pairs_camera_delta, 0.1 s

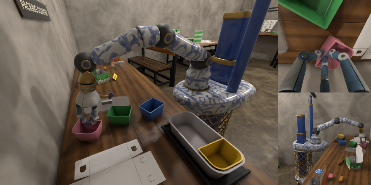R -211 126 536, -9 92 39, -11 38 -92, 0, tips 0 -10 146, 6 4 146, -5 4 146. Base. Camera 422, -6 -86 -50

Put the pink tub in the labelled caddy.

position x=-1 y=-9 z=-5 thumb thumb_x=+0 thumb_y=+9 thumb_z=-5 index index_x=-12 index_y=-7 index_z=-8 middle middle_x=+12 middle_y=-7 middle_z=-7
